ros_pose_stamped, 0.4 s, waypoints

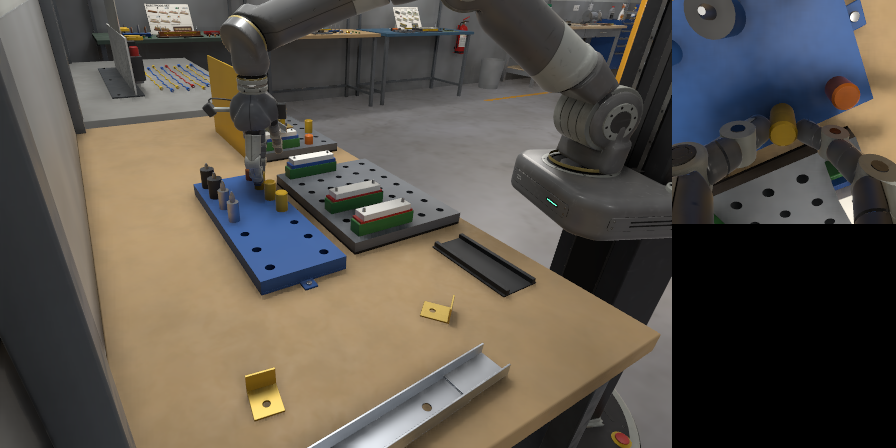R 730 -126 929, -1 -4 -100, -12 -99 4, 19, tips 0 -23 175, 30 116 164, 0 19 177, -30 118 163. Base. Camera 677 758 1282, -12 -87 -48, -99 12 3
pose: {position: {x: 0.7301, y: -0.1259, z: 0.9290}, orientation: {x: 0.998, y: -0.058, z: -0.002, w: 0.022}}
gripper: {position: 0.0186}
thumb: {thumb_x: 0.0000, thumb_y: -0.0230, thumb_z: 0.1752}
index: {index_x: 0.0303, index_y: 0.1162, index_z: 0.1640}
middle: {middle_x: 0.0000, middle_y: 0.0189, middle_z: 0.1768}
ring: {ring_x: -0.0303, ring_y: 0.1179, ring_z: 0.1625}
base: {forward: 0.0000, left: 0.0000, turn_left: 0.000}

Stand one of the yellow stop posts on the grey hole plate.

pose: {position: {x: 0.7148, y: -0.1234, z: 0.9655}, orientation: {x: 0.998, y: -0.058, z: -0.002, w: 0.022}}
gripper: {position: 0.0037}
thumb: {thumb_x: 0.0000, thumb_y: -0.0083, thumb_z: 0.1699}
index: {index_x: 0.0303, index_y: 0.1038, index_z: 0.1723}
middle: {middle_x: 0.0000, middle_y: -0.0030, middle_z: 0.1678}
ring: {ring_x: -0.0303, ring_y: 0.1049, ring_z: 0.1712}
base: {forward: 0.0001, left: 0.0000, turn_left: 0.000}
